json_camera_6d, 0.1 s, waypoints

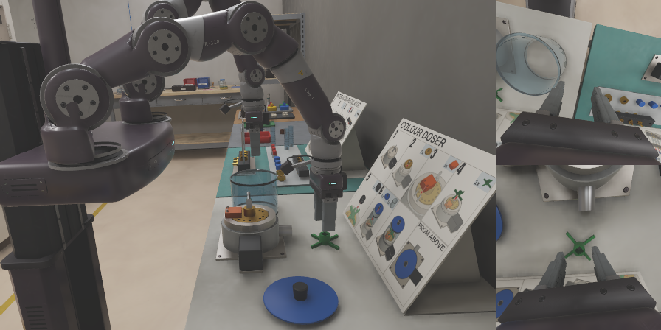R 180 131 875, 3 96 28, -12 -27 96, 50. L 24 -48 1148, 6 96 29, 1 -29 96, 52. Base. Camera 443, -5 -96 -29
{"right": {"position": [0.180, 0.131, 0.875], "rotation": [-0.993, 0.064, -0.103, -0.117, -0.271, 0.956], "gripper": 0.050}, "left": {"position": [0.024, -0.048, 1.148], "rotation": [-0.998, 0.051, 0.024, 0.009, -0.288, 0.958], "gripper": 0.052}, "base": [0.000, 0.000, 0.000]}

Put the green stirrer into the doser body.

{"right": {"position": [0.180, 0.133, 0.876], "rotation": [-0.992, 0.069, -0.101, -0.117, -0.271, 0.955], "gripper": 0.050}, "left": {"position": [0.024, -0.048, 1.148], "rotation": [-0.999, 0.046, 0.026, 0.011, -0.288, 0.957], "gripper": 0.052}, "base": [0.001, -0.001, 0.000]}
